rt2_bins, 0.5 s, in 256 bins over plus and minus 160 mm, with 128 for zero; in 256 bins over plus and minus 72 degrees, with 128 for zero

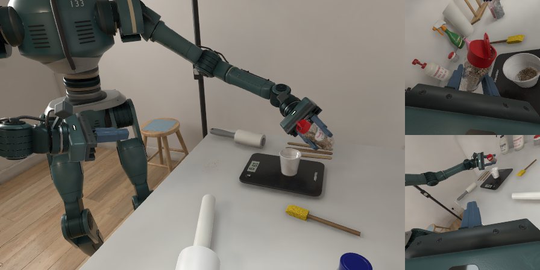R 492 102 215, -23 94 -26, 94 14 -32, 0. L 582 606 117, 94 -1 -34, -29 -56 -78, 40. Camera 1112 93 478, -86 28 -43, 35 93 -8

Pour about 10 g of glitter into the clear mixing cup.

0 128 128 128 128 128 128 255 113 62 137 106 139 113 254
